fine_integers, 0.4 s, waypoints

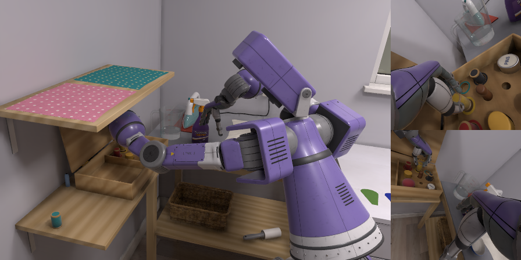R 413 75 183, 0 0 -100, 100 0 0, 96, tips 15 -12 123, 21 106 124, 4 106 125, -13 107 122. L 693 329 71, 13 1 -99, -76 64 -9, 20, tips 15 -27 125, 24 -61 126, 6 -64 126, -10 -42 57. Base. Camera -486 836 676, 73 -56 -40, -58 -81 6
41344,7546,18305,-22213,-22210,-3,9600,1494,-1194,12310,2112,10563,12425,394,10617,12531,-1255,10666,12163,69284,32880,7067,-12849,27308,-637,2018,1502,-2733,12473,2369,-6058,12569,585,-6443,12642,-986,-4213,5718,0,0,0

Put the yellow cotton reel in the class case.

41329,7555,18310,-22214,-22212,-4,9600,1493,-1193,12310,2113,10562,12425,394,10616,12531,-1256,10666,12164,69057,32713,6827,-12847,27314,-640,507,1465,-3699,12227,2319,-5833,12511,583,-5828,12433,-985,-4241,5647,12,-7,3
